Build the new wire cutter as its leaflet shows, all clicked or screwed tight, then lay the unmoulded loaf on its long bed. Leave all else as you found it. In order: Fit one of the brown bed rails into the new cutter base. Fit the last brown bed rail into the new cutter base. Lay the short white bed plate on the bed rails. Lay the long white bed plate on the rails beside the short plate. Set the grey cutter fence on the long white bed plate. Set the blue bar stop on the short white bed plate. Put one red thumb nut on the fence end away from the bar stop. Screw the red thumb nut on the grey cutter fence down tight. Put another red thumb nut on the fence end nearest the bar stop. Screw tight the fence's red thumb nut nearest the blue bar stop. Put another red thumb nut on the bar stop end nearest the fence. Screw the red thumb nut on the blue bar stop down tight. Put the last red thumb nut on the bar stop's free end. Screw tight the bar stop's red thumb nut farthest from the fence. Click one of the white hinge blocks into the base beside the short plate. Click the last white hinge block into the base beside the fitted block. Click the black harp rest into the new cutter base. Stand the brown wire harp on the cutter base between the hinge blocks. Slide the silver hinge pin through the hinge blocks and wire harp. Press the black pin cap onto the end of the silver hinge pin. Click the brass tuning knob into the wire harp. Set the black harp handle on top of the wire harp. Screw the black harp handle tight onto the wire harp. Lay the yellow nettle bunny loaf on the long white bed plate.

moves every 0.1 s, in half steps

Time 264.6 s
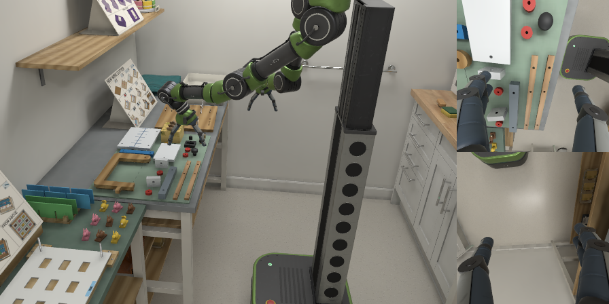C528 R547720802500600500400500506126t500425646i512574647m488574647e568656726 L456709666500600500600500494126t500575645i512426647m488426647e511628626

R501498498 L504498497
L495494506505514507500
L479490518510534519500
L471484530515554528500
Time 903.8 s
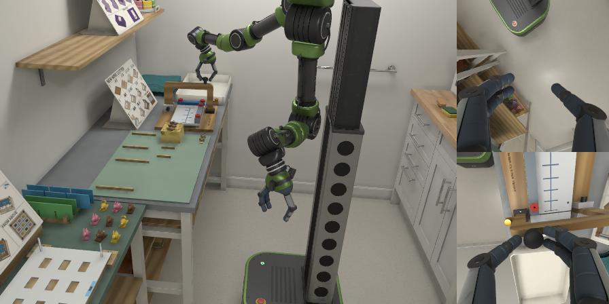C528 R467685820490600500401490504035t500473645i512525646m488525647e515617760 L541699527501600506573504432059t500539645i512463647m488462646e571659609

hold
hold
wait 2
R501498498502452501500
R501498498502404501500
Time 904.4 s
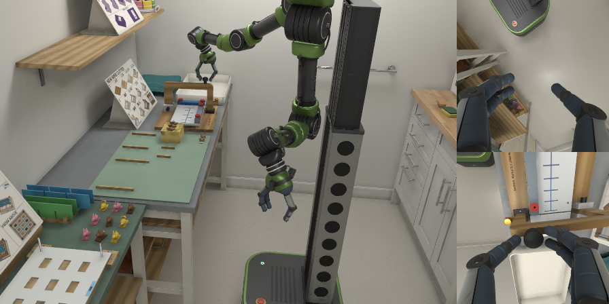C528 R467685820490599499401490498037t500472645i512527646m488527647e516618759 L541699527501600506573504432059t500539645i512463647m488462646e571659609

R501496498503370499500
R503496499503358499500
R503496499503354499500
R503496499503352499500
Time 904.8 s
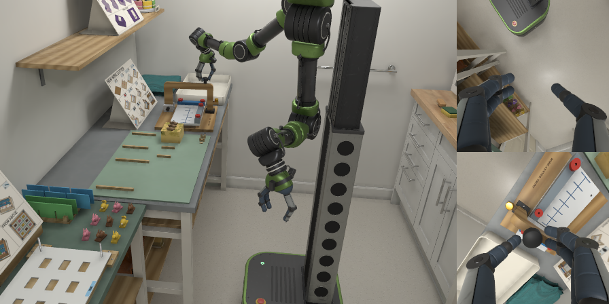C528 R467685820492599492431489428037t500472645i512527646m488527647e521629752 L541699527501600506573504432059t500539645i512463647m488462646e571659609

R503496499503352499500
R502498501503354499500
R500498500503354499500
R500498500504362500500t500503500i500496500m500496500
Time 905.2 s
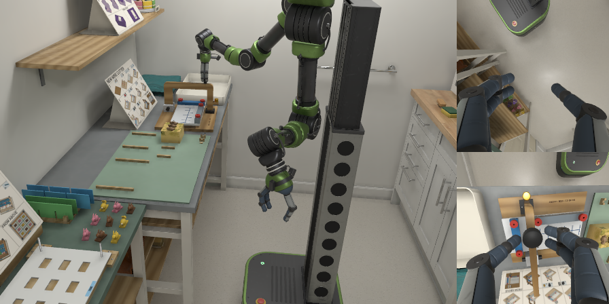C528 R466685820501599489509489401037t500472645i512527646m488527647e528637747 L541699527501600506573504432059t500539645i512463647m488462646e571659609

R502496501504400502500t500504500i500495500m500495500
R502496501504446502500m500495500
Rt500504500i500495500m500495500
Rt500504500i500495500m500495500
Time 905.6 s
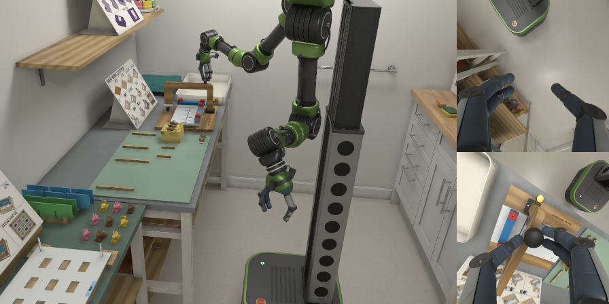C528 R466685821505600493550491414028t500476645i512522646m488521647e531639746 L541699527501600506573504432059t500539645i512463647m488462646e571659609

Ri500495500m500495500
Rt500499501i500501500m500498500
Rt500504499i500497499m500497499
Rt500509497i500493498m500493498
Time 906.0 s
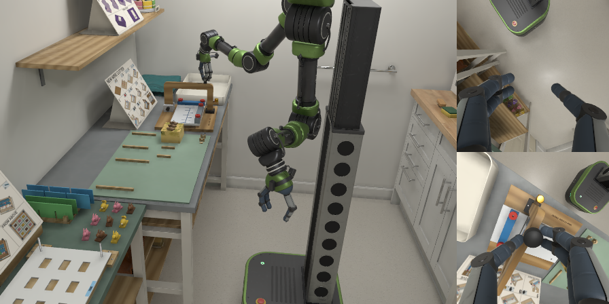C528 R466685821505600493550491414026t500477646i512521647m488519647e531640746 L541699527501600506573504432059t500539645i512463647m488462646e571659609

Rt500511496i500491497m500492497
R501498498500506500500t500508498i500493498m500494498
R504498497500534500500t500508498i500493498m500493498
R504498497500566500500
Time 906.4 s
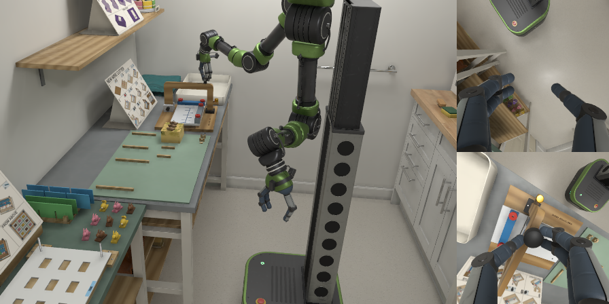C528 R466685821504600492546491411023t500479645i512519646m488519647e530639746 L541699527501600506573504432059t500539645i512463647m488462646e571659609

R504498497500590500500
R505498498500600500500
R505498498500604500500
R504498500502606501500
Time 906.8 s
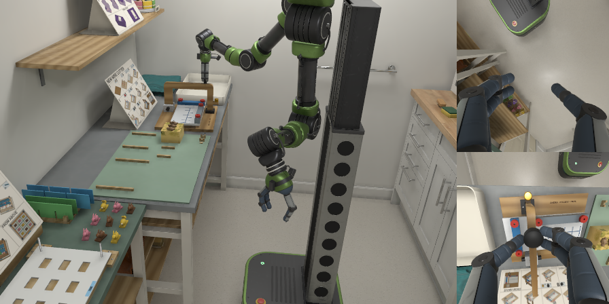C528 R467685820499600491493490401023t500479645i512519646m488519647e527637747 L541699527501600506573504432059t500539645i512463647m488462646e571659609

R505500498502606501500
R504498497500604500500
R504500497500604500500
R504500497500604500500t500509497i500492498m500492497
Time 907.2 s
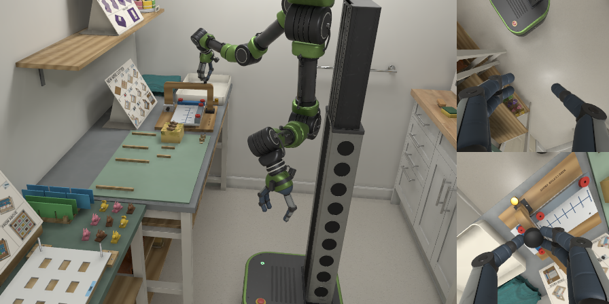C528 R467685820494600493438490422023t500479645i512519646m488519647e522631750 L541699527501600506573504432059t500539645i512463647m488462646e571659609

R504500497500606500500
R505500496500606500500t500510496m500491497
R505500496500606500500t500511496i500490497
R503500495500600500500t500509498i500492498m500492498
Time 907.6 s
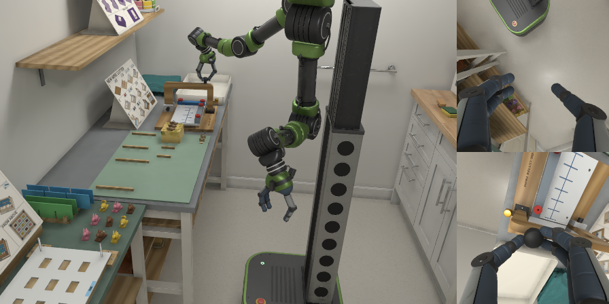C528 R467685820490600498404490473022t500479644i512519646m488518646e517623756 L541699527501600506573504432059t500539645i512463647m488462646e571659609

R504498497500570500500t500503499i500497499m500497499
R504498497500538500500t500499500i500501500m500501500
Rt500498500i500502500m500502500
Rt500497500i500503500m500503500
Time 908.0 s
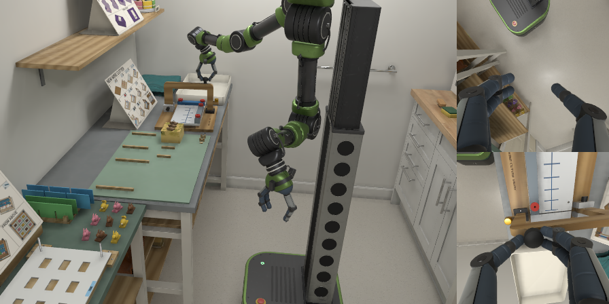C528 R467685820491600501400491503026t500478645i512521647m488520647e516618759 L541699527501600506573504432059t500539645i512463647m488462646e571659609

Rt500496500i500504500m500504500
R501498498t500495500i500506500m500507500
hold
Rt500498501i500503500m500503500
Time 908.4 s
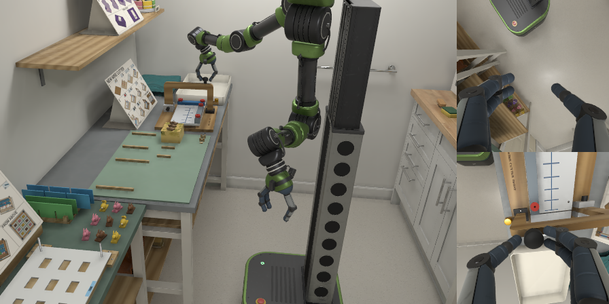C528 R467686820491600501401491504036t500473645i512526647m488526647e516618759 L541699527501600506573504432059t500539645i512463647m488462646e571659609

hold
R502496496500492500500
R501496498500452500500
R502496501500408500500
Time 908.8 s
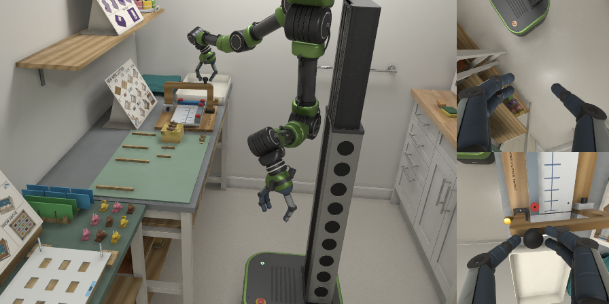C528 R467685820490600500401490496038t500472646i512527647m488527647e516619758 L541699527501600506573504432059t500539645i512463647m488462646e571659609

R502496501500374500500
R502496501501358498500
R503496499501354498500
R503498499503352499500
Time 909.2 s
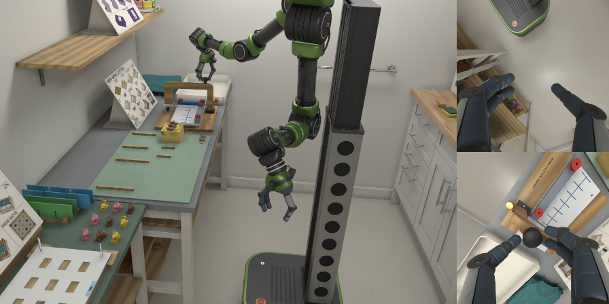C528 R467685820493599493431490428038t500472646i512527647m488527647e521629752 L541699527501600506573504432059t500539645i512463647m488462646e571659609

R501498498503352499500
R501498498503354499500
R500496500503354499500
R500496500503362499500t500505500i500496500m500495500
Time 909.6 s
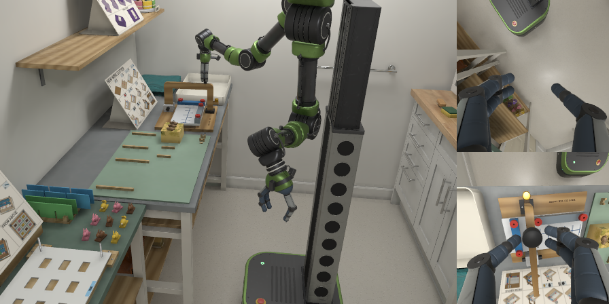C528 R466685820501599490509490401038t500472646i512527647m488527647e528637747 L541699527501600506573504432059t500539645i512463647m488462646e571659609

R502496501504400502500t500506500i500495500
R502496501504446502500t500506500i500495500m500495500
Rt500506500i500495500m500495500
Rt500506500i500495500m500495500
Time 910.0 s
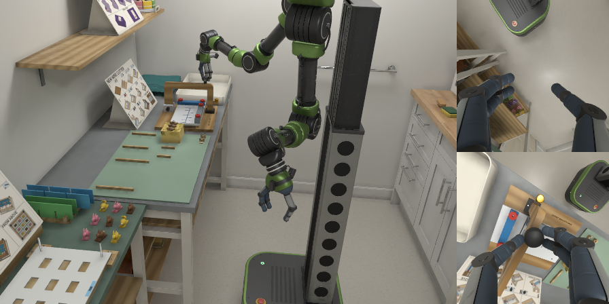C528 R466685821505600493550491414026t500478646i512522647m488521647e531639746 L541699527501600506573504432059t500539645i512463647m488462646e571659609

Rt500501500i500499500m500495500
Rt500504498i500497499m500498499
Rt500509497i500494498m500494498
Rt500513495i500491497m500492497
Rt500510497i500493498m500493498
R504498497500506500500i500492498
R504498497500534500500m500492498
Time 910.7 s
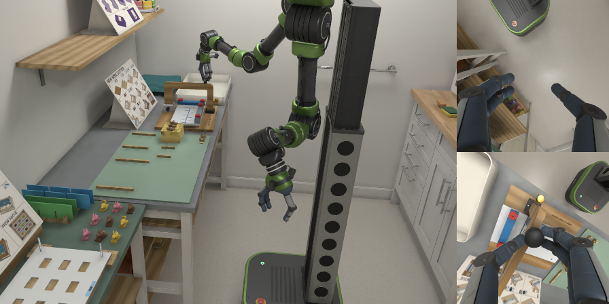C528 R466685821505600493550491414023t500480645i512521647m488520647e531640746 L541699527501600506573504432059t500539645i512463647m488462646e571659609

R504498497500566500500t500510497
R505498498500590500500
R505498498500600500500t500511496m500492497
R505500498500604500500i500491497
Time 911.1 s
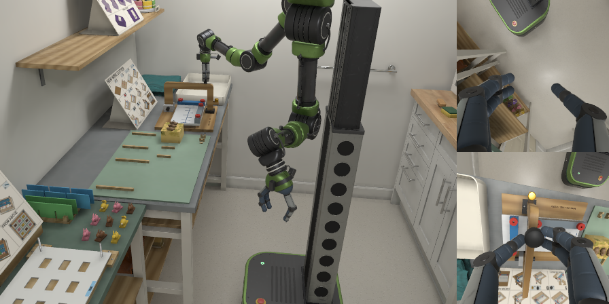C528 R467685820501600491508491401023t500480645i512521647m488520647e528638747 L541699527501600506573504432059t500539645i512463647m488462646e571659609

R504498500502606501500m500491497
R504498497502606501500
R504498497502604501500
R504498497500604500500t500511496i500490497
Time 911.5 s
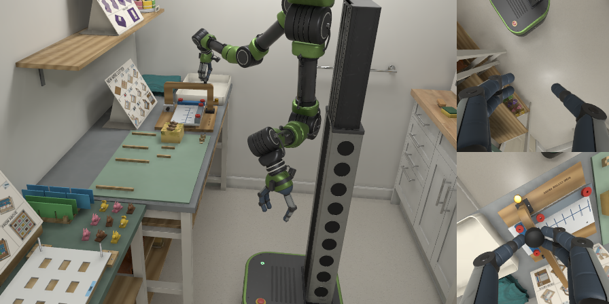C528 R467685820495600492450491414023t500481645i512521647m488520647e523633749 L541699527501600506573504432059t500539645i512463647m488462646e571659609

R504498497500604500500t500512496i500489497m500489497
R502500496500606500500t500513496
R502500496500606500500
R502500496500606500500
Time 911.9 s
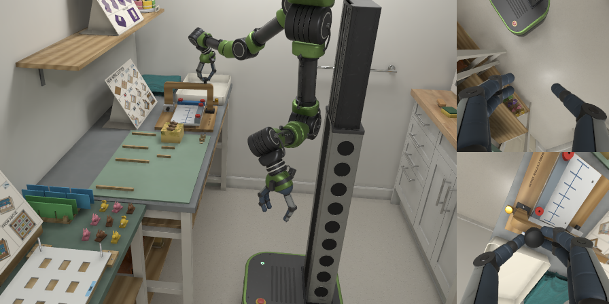C528 R467685820491600497410491458022t500481645i512521647m488519647e518625754 L541699527501600506573504432059t500539645i512463647m488462646e571659609

R503500495500600500500t500510497i500492498m500492498
R502500496500570500500t500503499i500497499m500497499
R502500496499538502500t500499500i500501500m500501500
Rt500498500i500502500m500502500
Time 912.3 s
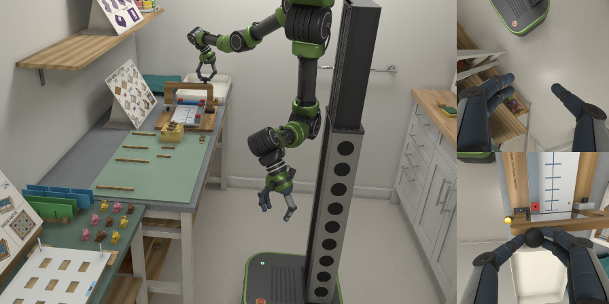C528 R467685820491600501400491502024t500479646i512521647m488520647e516618759 L541699527501600506573504432059t500539645i512463647m488462646e571659609

Rt500497500i500504500m500504500
Rt500496500i500505500m500504500
Rt500494500i500505500m500506500
Ri500503500m500504500
